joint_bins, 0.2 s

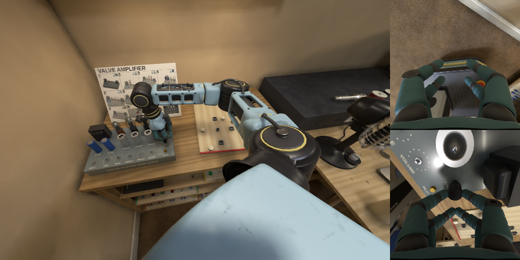R joints 70 48 -74 100 80 -105 103, 446 -234 924, -16 -13 -98, 61 -79 0, 21, tips 19 -18 131, 19 19 131, -19 6 127, -19 -5 127. L joints -1 30 -87 42 -152 13 50, 51 316 418, -10 0 -99, 98 -17 -10, 40, tips 19 28 131, 19 -28 131, -19 -28 131, -19 27 131. Torso joints 703. Base. Head -47 50. Camera 105 -56 1398, 44 -47 -77, -73 -68 0

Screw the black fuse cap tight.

120 132 138 126 139 135 213 14 128 128 128 128 128 128 128 128 128 128 128 128 128 128 128 128 128 128 128 91 128 128 128 128 128 128 128 128 128 128 128 128 128 128 128 128 128 128
